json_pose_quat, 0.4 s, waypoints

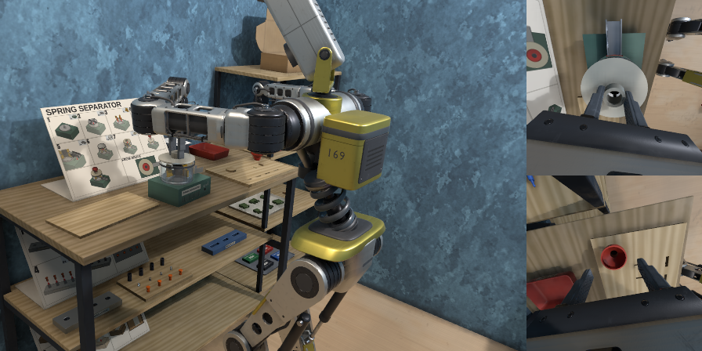R 565 -428 103, 0 0 -100, -100 -7 0, 79. L 499 77 151, 0 0 -100, -99 14 0, 34. Base. Camera -536 1004 573, 56 -76 -33, -79 -61 8
{"right": {"position": [0.565, -0.428, 0.103], "rotation": [0.000, 0.731, -0.682, -0.001], "gripper": 0.079}, "left": {"position": [0.499, 0.077, 0.151], "rotation": [0.000, 0.656, -0.755, -0.001], "gripper": 0.034}, "base": [0.000, 0.000, 0.000]}

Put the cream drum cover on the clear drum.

{"right": {"position": [0.565, -0.427, 0.104]}, "left": {"position": [0.498, 0.075, 0.147], "rotation": [-0.002, 0.657, -0.754, -0.001], "gripper": 0.024}}
